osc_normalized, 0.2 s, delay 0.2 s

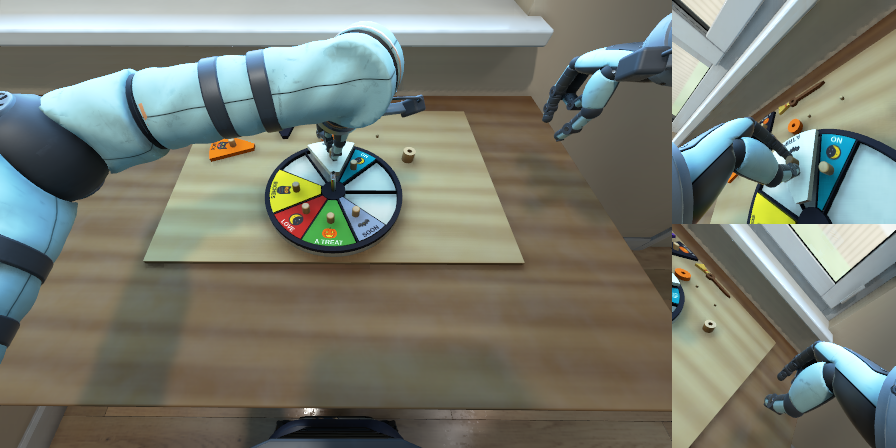R 579 -293 923, 0 1 -100, 100 0 0, 14, tips 13 21 105, 13 58 106, 5 37 62. L 622 6 836, 0 0 -100, -91 -41 0, 1, tips 13 -30 104, 13 -49 106, 5 -37 53. Base. Head 0 35. Camera 269 -1 1155, 54 0 -84, 0 -100 0

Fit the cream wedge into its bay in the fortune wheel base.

[0.000, 0.000, 0.000, 0.000, 0.000, 0.000, 0.66, 0.000, 0.000, 0.000, 0.000, 0.000, 0.000, 0.000, 0.000, 0.000, -0.002, 0.001, -0.002, 0.002, 0.000, 0.014, 1.00, 0.000, 0.000, 0.000, 0.000, 0.000, 0.000, 0.000, 0.000, 0.000, 0.000, 0.000, 0.000, 0.000, 0.000]
